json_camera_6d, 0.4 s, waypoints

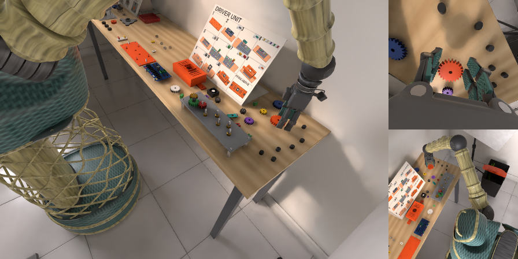R 350 -37 749, -6 66 75, -37 68 -63, 58. Base. Camera 568, 7 -65 -75
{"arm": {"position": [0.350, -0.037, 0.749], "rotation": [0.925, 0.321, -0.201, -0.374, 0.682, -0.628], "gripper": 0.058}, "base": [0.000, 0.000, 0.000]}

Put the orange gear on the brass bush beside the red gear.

{"arm": {"position": [0.209, -0.071, 0.708], "rotation": [0.908, 0.354, -0.225, -0.414, 0.662, -0.625], "gripper": 0.048}, "base": [0.000, 0.000, 0.000]}
